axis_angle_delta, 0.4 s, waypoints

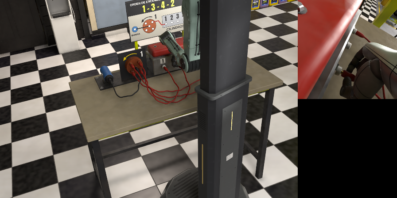R 460 -203 51, 18 9 -98, -32 -94 -14, 3, tips 22 40 128, 24 70 130, 8 54 76, -14 52 68. Base. Camera -1036 964 1074, 71 -43 -55, -57 -82 -9

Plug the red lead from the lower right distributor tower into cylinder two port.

position: 1.7 -0.1 0.2; rotation: 0.01 0.08 -1.00 1.4; gripper: 0.0; thumb: 0.3 1.2 -0.5; index: 0.2 -1.2 -0.6; middle: 0.0 0.0 0.0; ring: 0.0 0.0 0.0
base: 0.0 0.0 0.0
